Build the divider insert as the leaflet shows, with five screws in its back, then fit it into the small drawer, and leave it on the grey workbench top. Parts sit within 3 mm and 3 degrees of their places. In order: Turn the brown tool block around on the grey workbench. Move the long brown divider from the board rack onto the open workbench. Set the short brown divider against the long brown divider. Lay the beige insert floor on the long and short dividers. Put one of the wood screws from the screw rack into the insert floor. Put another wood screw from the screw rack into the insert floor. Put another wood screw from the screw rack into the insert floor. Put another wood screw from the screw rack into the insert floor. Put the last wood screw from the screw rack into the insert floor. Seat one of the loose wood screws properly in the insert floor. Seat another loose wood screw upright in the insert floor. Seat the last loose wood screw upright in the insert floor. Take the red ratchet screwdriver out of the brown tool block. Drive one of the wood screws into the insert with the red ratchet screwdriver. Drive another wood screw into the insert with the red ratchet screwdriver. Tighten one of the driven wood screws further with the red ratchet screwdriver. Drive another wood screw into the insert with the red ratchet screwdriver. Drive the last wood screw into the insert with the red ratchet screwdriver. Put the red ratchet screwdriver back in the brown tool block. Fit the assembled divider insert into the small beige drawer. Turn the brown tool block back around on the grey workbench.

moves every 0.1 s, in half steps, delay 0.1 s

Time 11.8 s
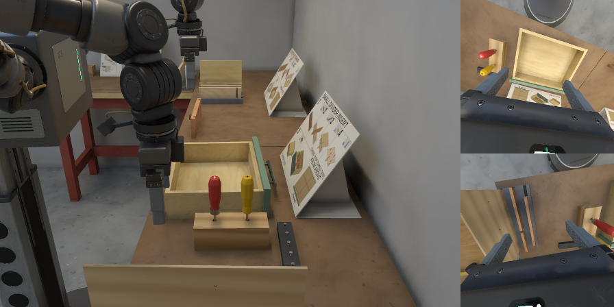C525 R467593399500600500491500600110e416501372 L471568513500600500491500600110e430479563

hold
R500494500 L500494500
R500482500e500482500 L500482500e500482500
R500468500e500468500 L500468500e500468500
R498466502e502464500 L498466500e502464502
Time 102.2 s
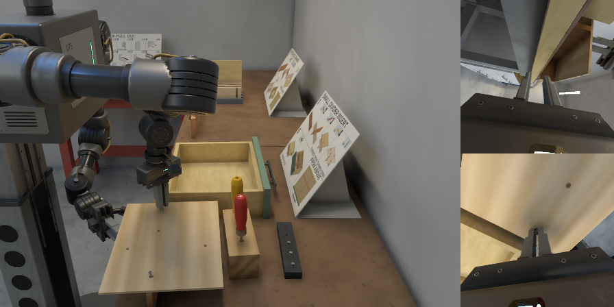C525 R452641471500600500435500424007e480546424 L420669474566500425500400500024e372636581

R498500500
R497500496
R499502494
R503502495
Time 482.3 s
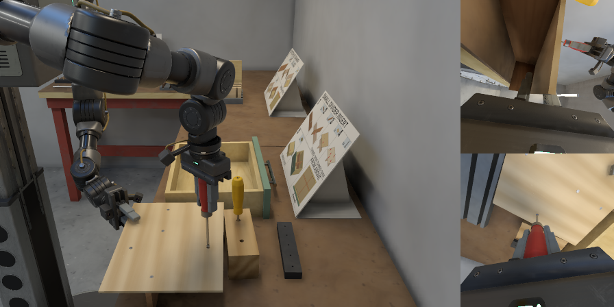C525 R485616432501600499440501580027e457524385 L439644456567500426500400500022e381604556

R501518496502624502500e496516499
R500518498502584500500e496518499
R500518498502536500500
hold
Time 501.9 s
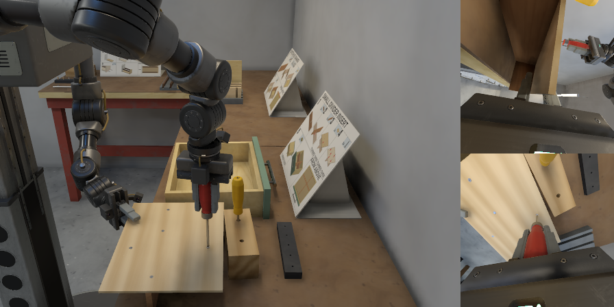C525 R485617432500600499599499489027e461511389 L439644456567500426500400500022e381604556

R499520496500472502500
R497520496500560502500
R495520497500614502500
R496520499500630500500
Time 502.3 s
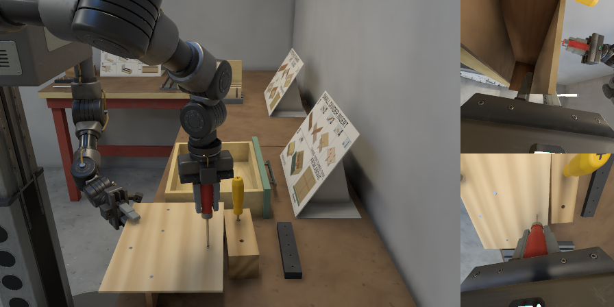C525 R485617432500600499599500513027e461512389 L439644456567500426500400500022e381604556

R496520499502632500500e493534491
R496520499502632502500e493528491
R496520499502632502500
R498518498502630502500
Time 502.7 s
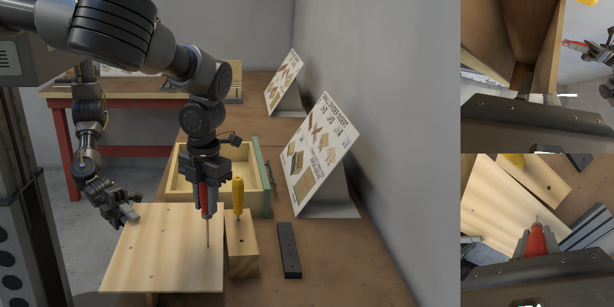C525 R485617432500600500566500425027e459517386 L439644456567500426500400500022e381604556

R498518498502614502500
R498518498502594502500
R498520498500584502500e498514500
R498520500500580502500e501512504
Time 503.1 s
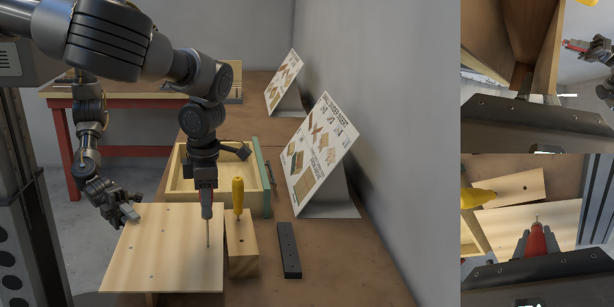C525 R484618432501600501506500400027e458520385 L439644456567500426500400500022e381604556

R498520500500580502500e501514504
R500518500500580502500
R500520500500580502500
R500520498502580502500
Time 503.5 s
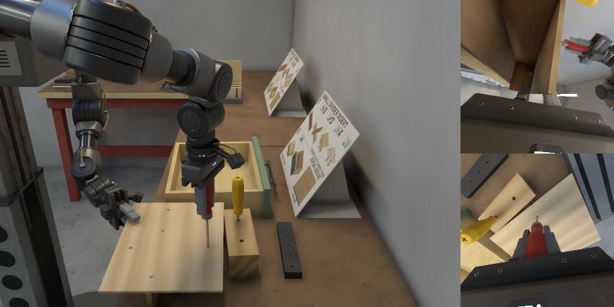C525 R484618432501600500455500411027e458521385 L439644456567500426500400500022e381604556

R500520498502578502500
R500520498502576502500
R500520498500556502500
R500520498500534502500
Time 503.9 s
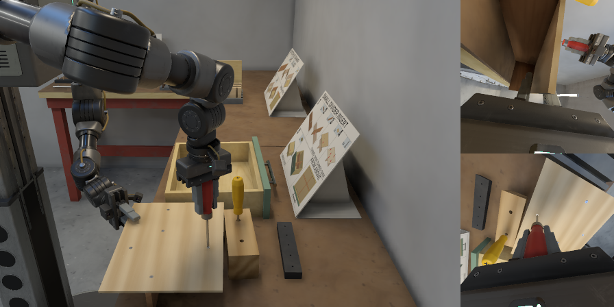C525 R485618432501600500417501444027e457524385 L439644456567500426500400500022e381604556

hold
hold
hold
R498520498500528502500
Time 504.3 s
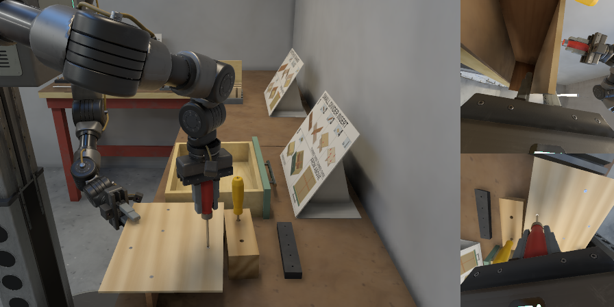C525 R485618432501600500410501456027e457524385 L439644456567500426500400500022e381604556

R500520498500554502500
R500520498502568502500
R500520498502564502500e496516499
R500520498502544502500
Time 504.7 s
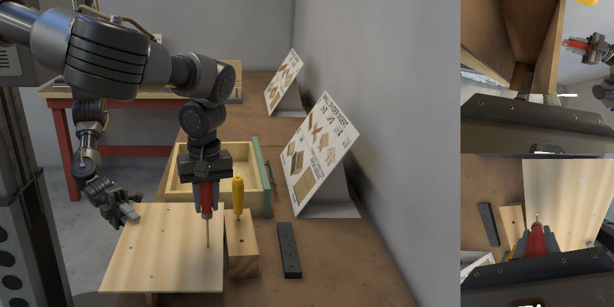C525 R485618432501600500402501482027e456526385 L439644456567500426500400500022e381604556

R500520498500520502500
hold
hold
hold
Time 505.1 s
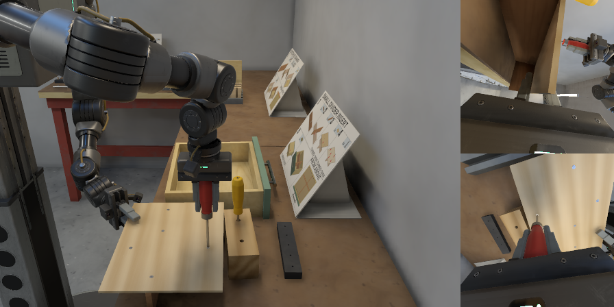C525 R485618432501600500400501500027e457526385 L439644456567500426500400500022e381604556

R497520496502522500500
R497520496502542500500e498504498
R499520496502552502500e503500504
R500520498500550502500e503504506
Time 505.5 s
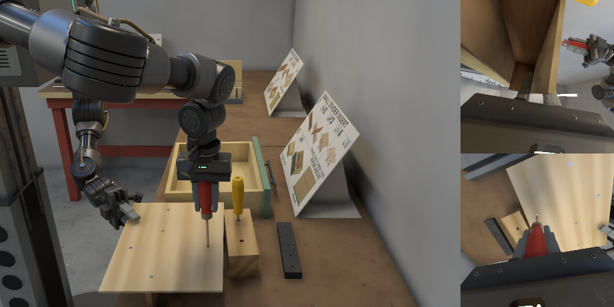C525 R485618432501600500401501512027e456526384 L439644456567500426500400500022e381604556

R500520498500534502500e501510504
hold
hold
hold
